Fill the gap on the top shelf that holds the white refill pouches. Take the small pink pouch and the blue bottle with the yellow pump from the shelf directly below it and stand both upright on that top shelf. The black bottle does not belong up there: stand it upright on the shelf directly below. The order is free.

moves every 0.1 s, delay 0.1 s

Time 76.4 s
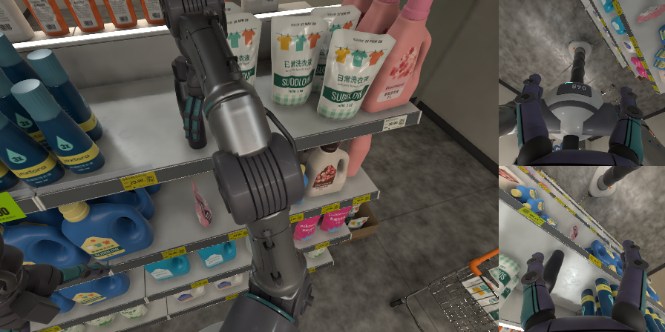C551 R483567335500600500452500412083t500450596i508549597m492549597e503552290 L448578263500600499548501588083t500550596i508451597m492451597e442559213

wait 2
R497502501500500501500
R492506504501501503500
R486510507501502505500
R481513509501503507500e500501505
R475517510500504509500e501502507
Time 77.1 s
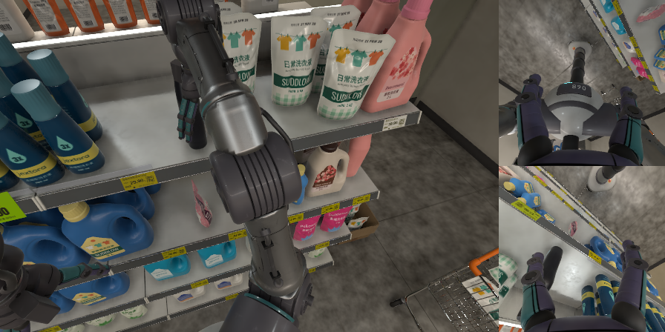C551 R480570337496600501451499413083t500450596i508549597m492549597e502552291 L448578263500600499548501588083t500550596i508451597m492451597e442559214

R469521509499505511500e499502508
R463524508499507514500e498503508
R458525506497509516500e499503508
R454526502495512518500e499504510
R451526498492515520500e499504510
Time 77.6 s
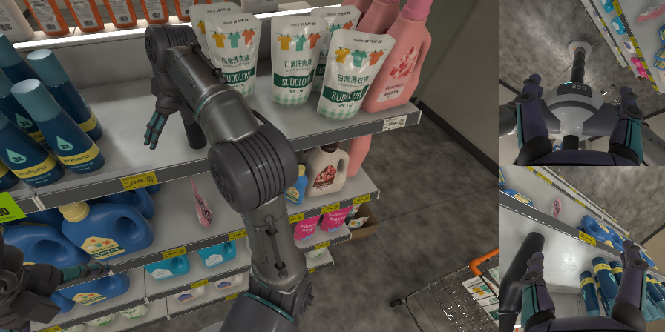C551 R459583341471596500442482421083t500450596i508549597m492549597e502553295 L448578263500600499548501588083t500550596i508451597m492451597e442559213

R449525493489518521500e499505510
R449523489486520521500e499505511
R450522486483523521500e499505511
R453519482480526521500e499505511
R457516479477528520500e500506511
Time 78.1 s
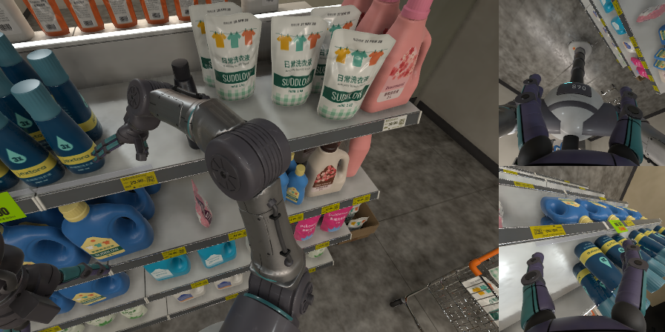C551 R431596336436577497432442455083t500450596i508549597m492549597e501556301 L448578263500600499548501588083t500550596i508451597m492451597e442559213

R463513476474529519500e501506512
R469510476472529519500e501506512
R477507479472530518500e502507512
R485504486473531517500
R493501494474532518500
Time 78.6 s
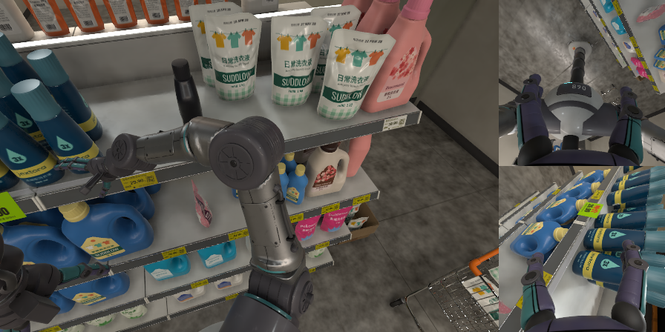C551 R414601325414551507452416526083t500450596i508549597m492549597e501559307 L448578263500600499548501588083t500550596i508451597m492451597e442559213

R501500502476532518500e505508514
R507498507479532518500
R511495508481530520500
R516493509482529520500
R520492508484527521500
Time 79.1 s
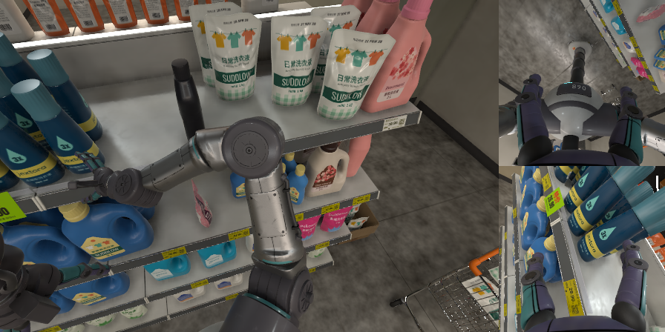C551 R416600327414530541510430571083t500450596i508549597m492549597e503564314 L448578263500600499548501588083t500550596i508451597m492451597e442559214

R523492507485525521500
R525492506487524521500e505507509
R526491505489522521500e505508509
R526491505490519520500e505507507
R525492504492517519500e504506506
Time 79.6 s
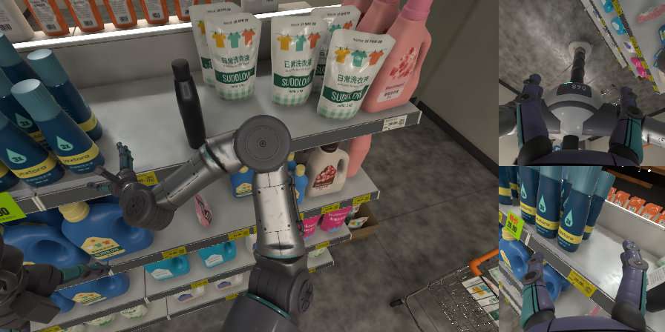C551 R429595331430513571563464569083t500450596i508549597m492549597e507567319 L448578263500600499548501588083t500550596i508451597m492451597e442559213

R524492503494516517500e503505505
R522493502495513515500e503505505
R520494501496511514500e503504504
R517495501497509512500e502504503
R513496500498507509500e501503502
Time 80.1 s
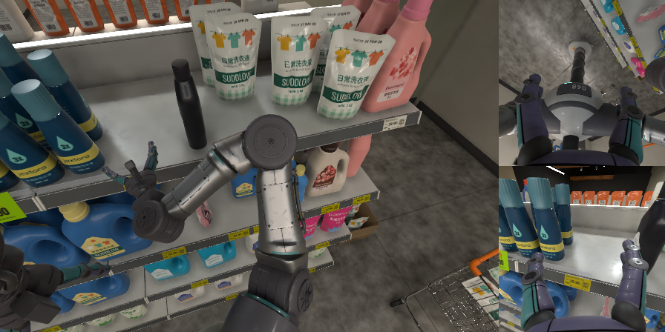C551 R441592332448503585585493553083t500450596i508549597m492549597e509570322 L448578263500600499548501588083t500550596i508451597m492451597e442559213

R509497500499505506500e501502501
R505498500500503503500e500501501
R502499500
hold
hold
hold
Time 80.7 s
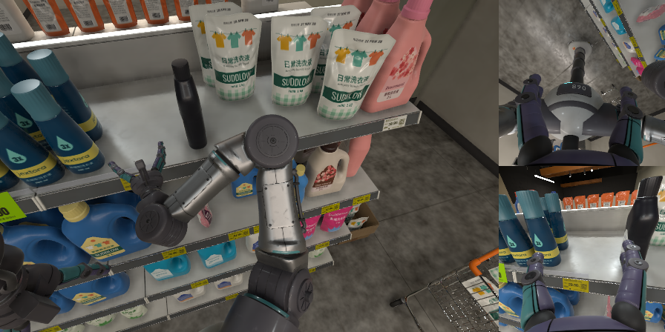C551 R445590332453500588588500547083t500450596i508549597m492549597e509571323 L448578263500600499548501588083t500550596i508451597m492451597e442559213

R500503500 L500502499
R500506500e500506500 L500506499e500507500
R500509499e501511499 L500510500e501512501
R500512499e501514500 L501513500e501514501
R501515500e501516500 L501515500e501516500
R501519500e501519500 L500518500e500519500
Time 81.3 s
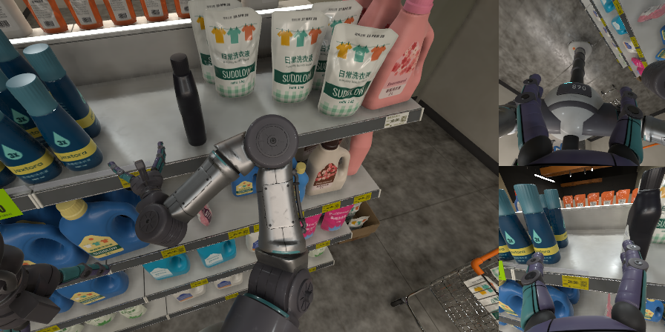C551 R445591332453500588588500547083t500450596i508549597m492549597e509571322 L448578263500600499548501588083t500550596i508451597m492451597e442559213

R500522500e499521500 L500521499e499521500
R500524500e498522501 L500524499e498521498
R500525499e498522501 L500526500e498521498
R500522499e499521500 L500523500e499521499
R500521500e500521500 L500521500e500521500
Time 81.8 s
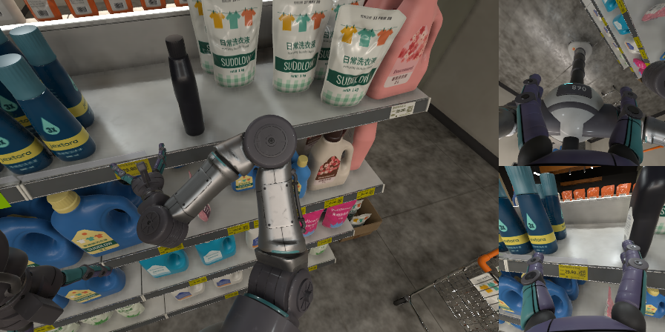C551 R445592332453500588588500547083t500450596i508549597m492549597e509572323 L448580263500600499548501588083t500550596i508451597m492451597e441559213

R500520500e500521500 L501520500e500521500
R500520500e500520500 L501520500e500521500
R500520500e500520500 L500520499e500520500
R500519499e501520500 L500519499e500520500
R500520499e500521500 L500520500e500521500
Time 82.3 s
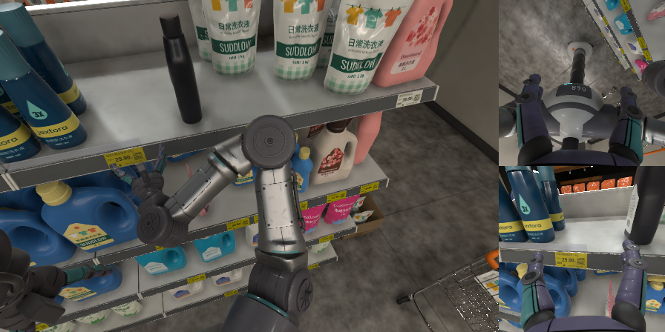C551 R445592333453500588588500547083t500450596i508549597m492549597e509572323 L448580263500600499548501588083t500550596i508451597m492451597e441559213

R501521500e500521500 L500522500e500521500
R501521500e501521500 L500521500e500521500
R500519500e501521500 L500519500e501521500
R500521500e500521500 L500521500e500521500
R500521500e500521500 L500521499e500521500
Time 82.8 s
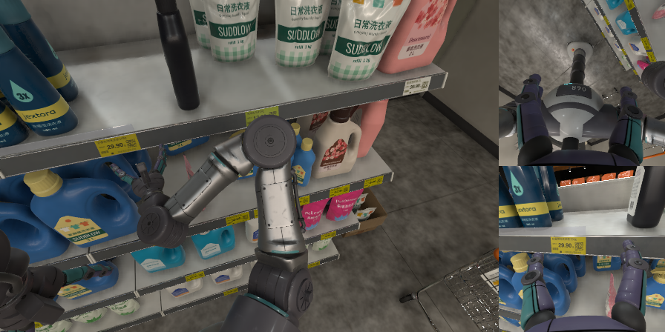C551 R445592332453500588588500547083t500450596i508549597m492549597e509572323 L448580263500600499548501588083t500550596i508451597m492451597e441559213

R500522499e500521500 L500522499e499521500
R500521499e500521500 L501521500e500521500
R500520500e500521500 L501520500e500521500
R500519500e501521500 L500519500e500521500
R500521500e500521500 L500521500e500521500
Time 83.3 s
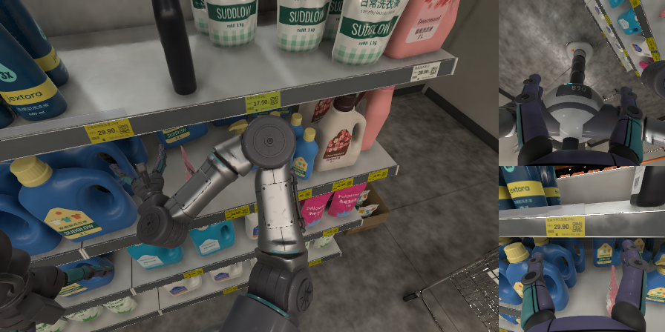C551 R445592332453500588588500547083t500450596i508549597m492549597e509573323 L448580263500600499548501588083t500550596i508451597m492451597e441561213

R500521500e500521500 L500521500e500521500
R500520500e501521500 L500520499e500521500
R501521500e500521500 L500521499e500521500
R501521499e500521500 L500521500e500521500
R500521499e500521500 L500521500e500521500
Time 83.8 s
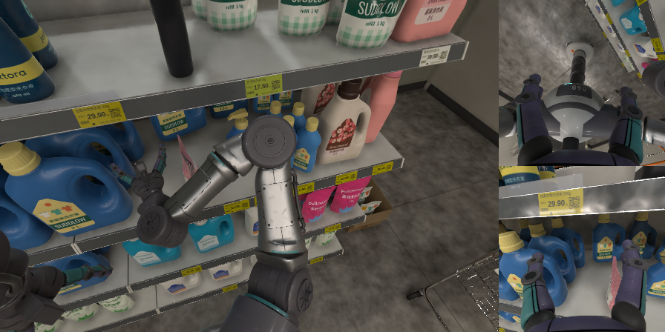C551 R445592333453500588588500547083t500450596i508549597m492549597e509572323 L448580263500600499548501588083t500550596i508451597m492451597e441560213

R500520500e500521500 L500520500e501521500
R500520500e500521500 L500520500e500521500
R500521500e500521500 L501521500e500521500
R500521500e500521500 L501521499e500521500
R500520500e501521500 L500520499e500521500
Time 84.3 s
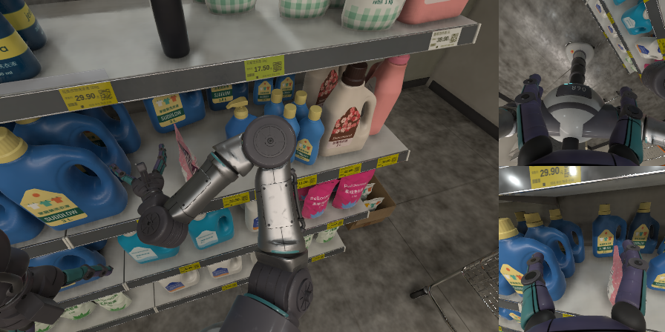C551 R445592332453500588588500547083t500450596i508549597m492549597e509572323 L448580263500600499548501588083t500550596i508451597m492451597e441559213

R500521500e500521500 L500521500e500521500
R500521499e500521500 L500522500e500521500
R500521499e500521500 L500521500e500521500
R500520500e501521500 L500519500e500521500
R500521500e501521500 L500520500e500521500
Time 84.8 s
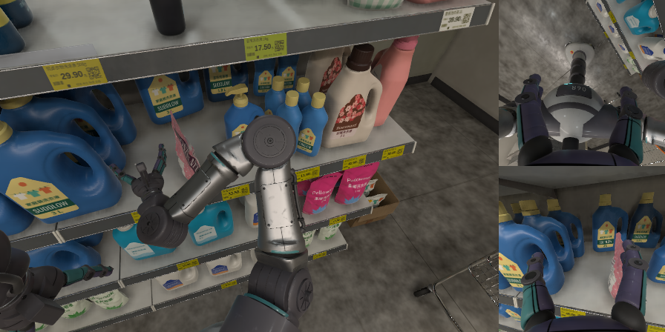C551 R445592332453500588588500547083t500450596i508549597m492549597e509571323 L448580263500600499548501588083t500550596i508451597m492451597e441559213

R501521500e501521500 L500521500e500521500
R500520500e501521500 L500521500e500521500
R500518500e501521500 L500519499e501521500
R500516499e502520499 L501516499e502521501
R500512499e502516499 L501512500e502517502
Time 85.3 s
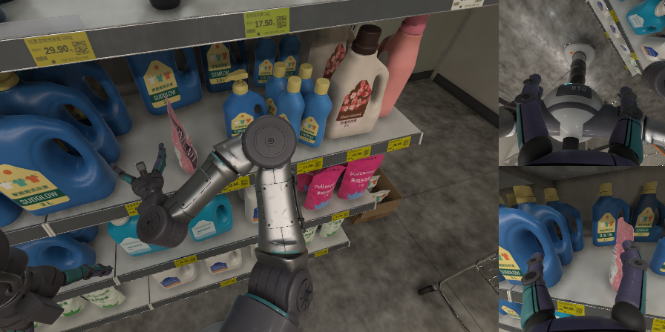C551 R445592333453500588588500547083t500450596i508549597m492549597e509573323 L448580263500600499548501588083t500550596i508451597m492451597e441561213

R500509500e501511500 L500509500e501511501
R501506500e500506500 L500506500e500506500
hold
R500501500
hold
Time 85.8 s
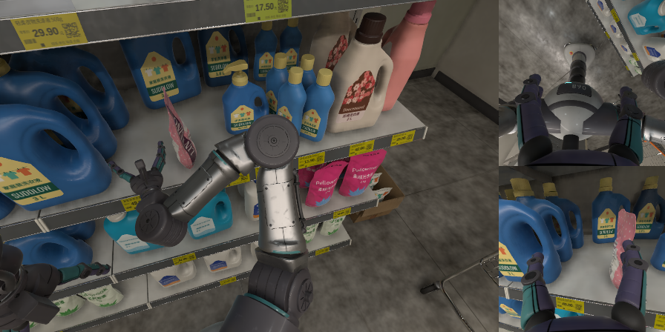C551 R445590332453500588588500547083t500450596i508549597m492549597e510571322 L448578263500600499548501588083t500550596i508451597m492451597e442559214

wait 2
R501503502
R503506504500501500500
R505508506
R506510508500502500500
R507513510499503500500
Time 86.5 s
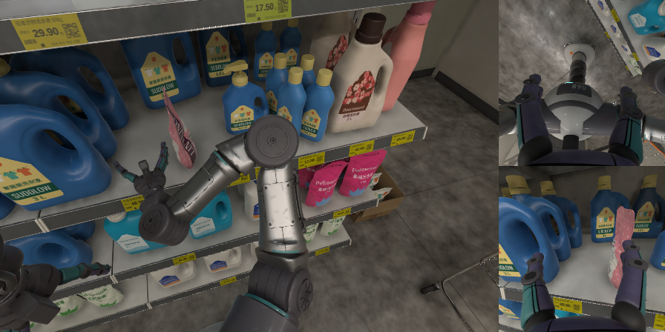C551 R446592334454500589589500546083t500450596i508549597m492549597e510572323 L448578263500600499548501588083t500550596i508451597m492451597e442559213

R508515510
R510516511500502501500
R510516513500503501500
R510516514500503500500
R510517514500503500500
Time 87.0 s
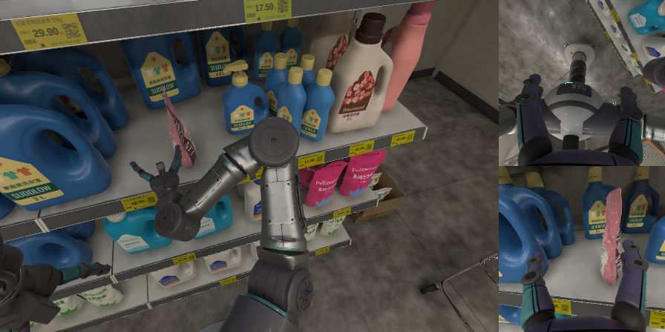C551 R451600340458500591591501542083t500450596i508549597m492549597e512577327 L448578263500600499548501588083t500550596i508451597m492451597e442559213

R510518514500503500500
R509518515500503500500
R508517515500503500500
R508516514500502500500
R508516513500502500500
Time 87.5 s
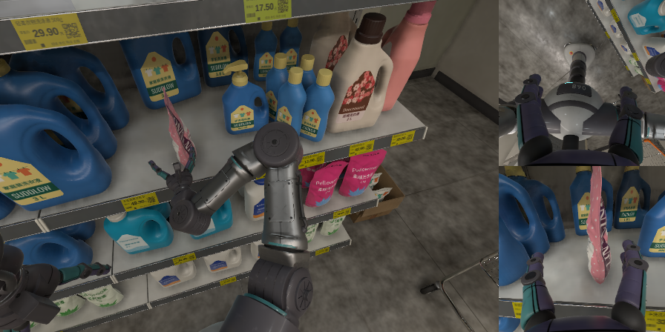C551 R456610348463500593593501537083t500450596i508549597m492549597e516583330 L448578263500600499548501588083t500550596i508451597m492451597e442559213

R507515512500502500500
R506513511500502500500
R505512510
R504509508500501500500
R503507506
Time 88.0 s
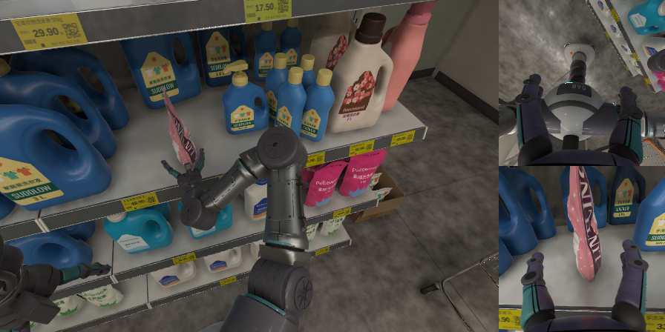C551 R459618355466501594594501534083t500450596i508549597m492549597e518588332 L448578263500600499548501588083t500550596i508451597m492451597e442559213

R502504503500501500500
hold
hold
R499499503
R497499508
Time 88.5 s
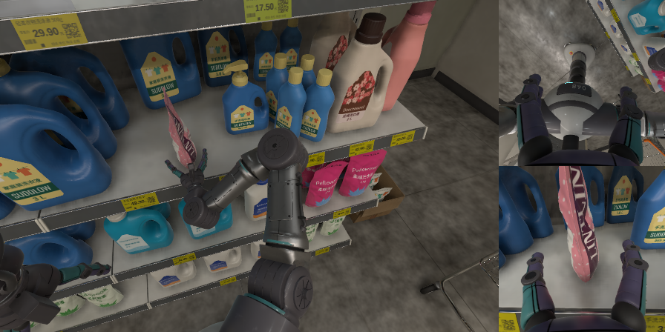C551 R460620356467500594594501533083t500450596i508549597m492549597e518589333 L448578263500600499548501588083t500550596i508451597m492451597e442559213

R496500511 L500500500
R495500513
R494499515
R493498517
R493498519
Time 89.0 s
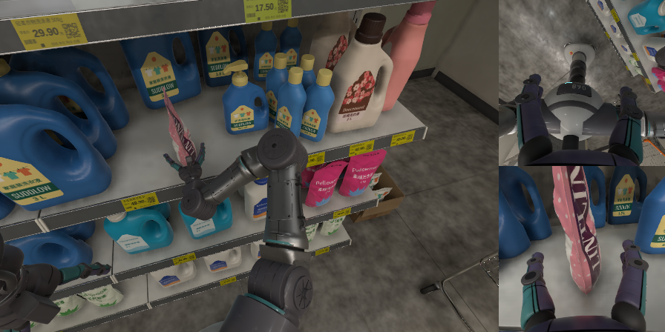C551 R458619362467500594594501533083t500450596i508549597m492549597e518589333 L448578263500600499548501588083t500550596i508451597m492451597e442559213

R493498519
R493498517
R494499515500500499500
R495499513
R497499510
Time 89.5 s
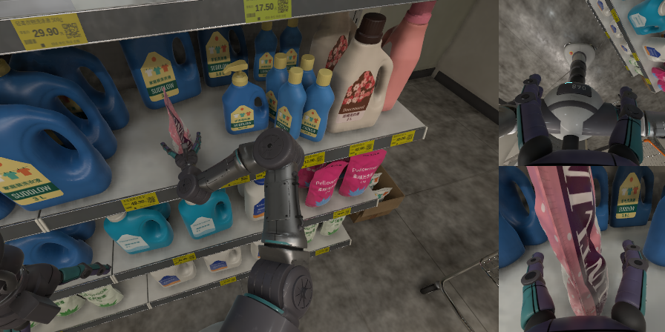C551 R454619372467501594594500533083t500450596i508549597m492549597e516589333 L448578263500600499548501588083t500550596i508451597m492451597e442559213

hold
R500500501
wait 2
Rt500502500i500498500m500498500
Rt500505500i500495500m500495500
hold
Rt500504500i500496500m500496500
Rt500504500i500496500m500496500
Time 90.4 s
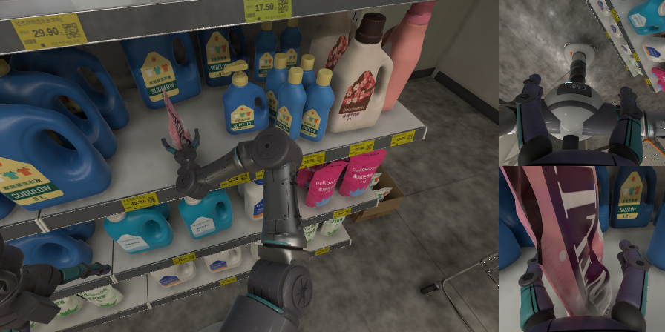C551 R453619375467501594594500533078t500455596i508544597m492544597e515589333 L448578263500600499548501588083t500550596i508451597m492451597e442559213

Rt500504500i500496500m500496500
Ri500496500m500496500
Rt500503500i500496500m500496500
Ri500496500m500496500
Rt500503500i500496500m500496500
Rt500503500i500496500m500496500
Rt500503500i500496500m500496500
Rt500503500i500496500m500496500
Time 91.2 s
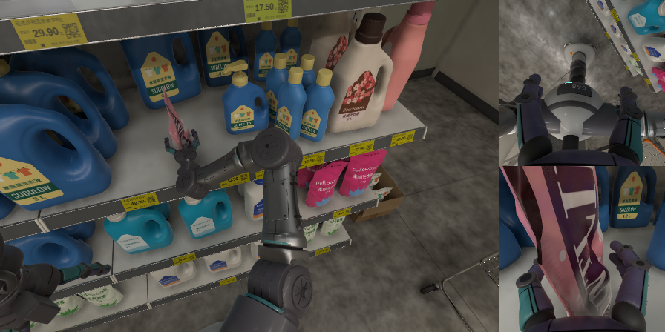C551 R453619375467501594594500533063t500462596i508536597m492536597e515589333 L448578263500600499548501588083t500550596i508451597m492451597e442559213

Rt500503500i500496500m500496500
Rt500503500i500496500m500496500
Rt500503500i500496500m500496500
Rt500503500i500496500m500496500
Rt500504500i500495500m500495500
Rt500504500i500495500m500495500
Rt500504500i500495500m500495500
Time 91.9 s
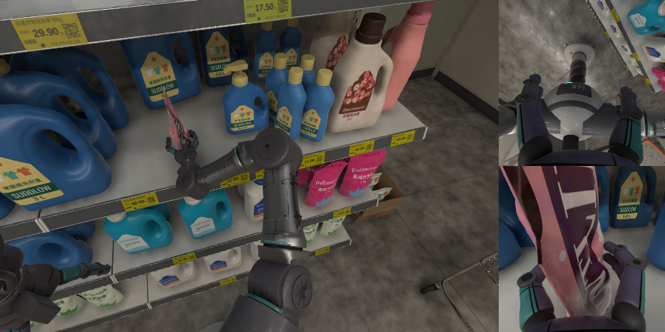C551 R453619375467501594594500533049t500467596i508528597m492528597e515589333 L448578263500600499548501588083t500550596i508451597m492451597e442559213

Rt500503500i500495500m500495500
Rt500503500i500495500m500495500
Rt500504500i500495500m500495500
Ri500495500m500495500
Rt500504500i500494500m500494500
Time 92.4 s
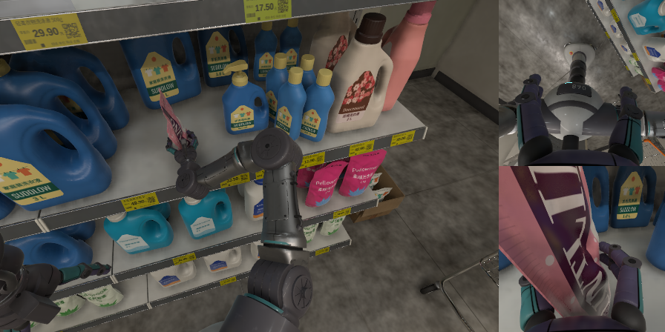C551 R453619375467501594594500533041t500471596i508522597m492524597e515589333 L448578263500600499548501588083t500550596i508451597m492451597e442559213

Rt500505500
Ri500494499m500494499
Ri500493499m500493499
hold
Rt500500499
Ri500494499m500493499
Ri500494499
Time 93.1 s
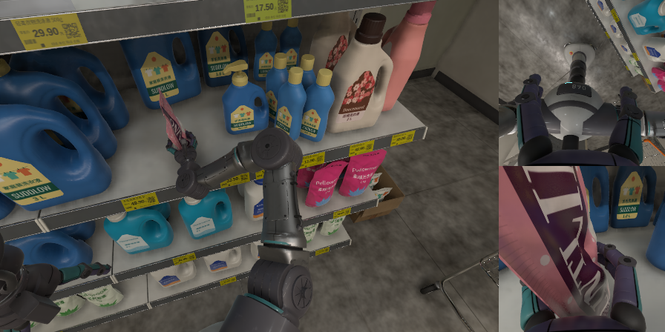C551 R453619375467501594594500533036t500471596i508517597m492520597e515589333 L448578263500600499548501588083t500550596i508451597m492451597e442559213

Rt500501500i500494499
Ri500494499m500493499
hold
Rt500502500i500494499
Rm500493499
Rt500502500i500494499
Ri500494499m500493499
Ri500494499m500493499
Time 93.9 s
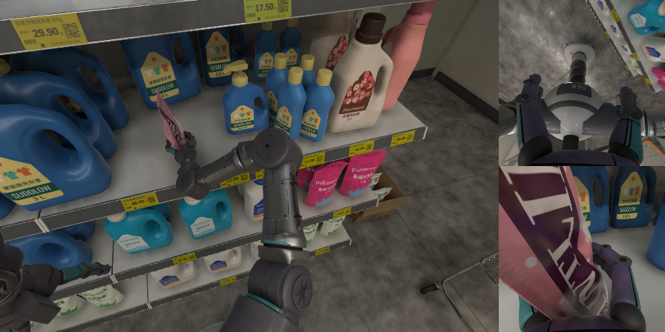C551 R453619375467501594594500533036t500467596i508512597m492515598e515589333 L448578263500600499548501588083t500550596i508451597m492451597e442559213

Ri500493499m500493499
Rm500492499
Ri500493499m500492499
Ri500492499m500492499
Rt500503501i500492499m500491499
Ri500491498m500490498
Ri500490498m500490498
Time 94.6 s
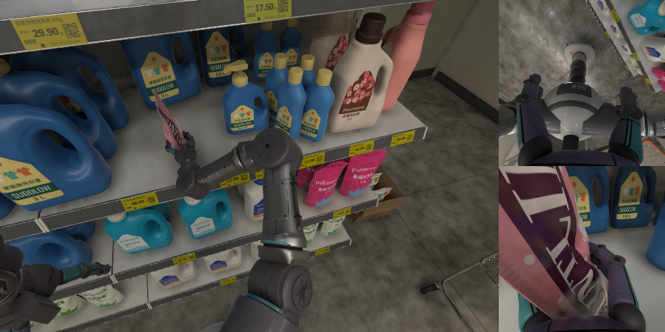C551 R453619375467501594594500533033t500465596i508509599m492511599e515589333 L448578263500600499548501588083t500550596i508451597m492451597e442559213

Rt500504500i500490498m500489498
Ri500493498m500494498
Rt500518499i500487493m500485493
Rt500531494i500479487m500477487
Rt500538489i500475482m500473482
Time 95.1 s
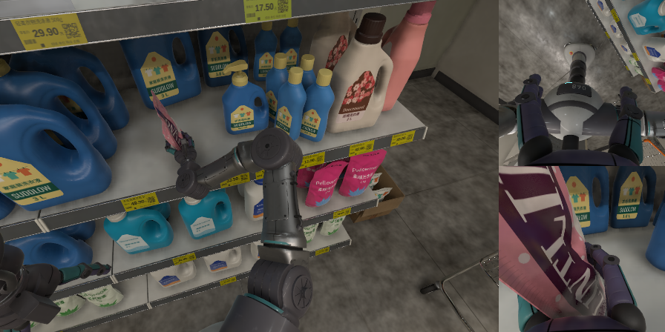C551 R453619375467501594594500533030t500465596i508504599m492507599e515589333 L448578263500600499548501588083t500550596i508451597m492451597e442559213

hold
Rt500529488i500478484m500476484
Ri500479486
Rm500478486
Rt500525489m500478486
